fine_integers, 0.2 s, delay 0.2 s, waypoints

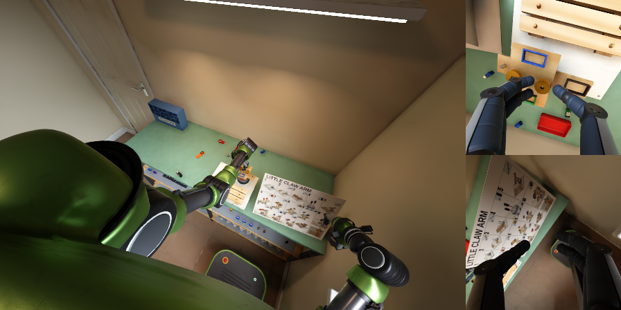R 400 -241 1151, 26 -1 -97, -75 -63 -19, 41, tips 0 -30 145, 12 28 147, -12 29 147. L 626 255 951, 3 -14 -99, -15 98 -14, 29, tips 0 24 145, 12 -22 147, -12 -23 147. Base. Camera 100 35 1824, 54 28 -79, 46 -89 0
40039,-24144,115078,-27246,13025,-3669,4143,0,-2988,14513,1152,2850,14657,-1152,2879,14686,62626,25469,95099,-2445,31061,-2205,2916,0,2356,14531,1152,-2245,14667,-1152,-2296,14680,0,0,0

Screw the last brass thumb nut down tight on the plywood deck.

40014,-24080,115100,-27183,13063,-3674,4100,0,-2918,14507,1151,2860,14651,-1152,2948,14679,62522,25452,95224,-11038,28732,-2152,2951,0,2330,14537,1151,-2186,14640,-1151,-2249,14667,20,-45,7
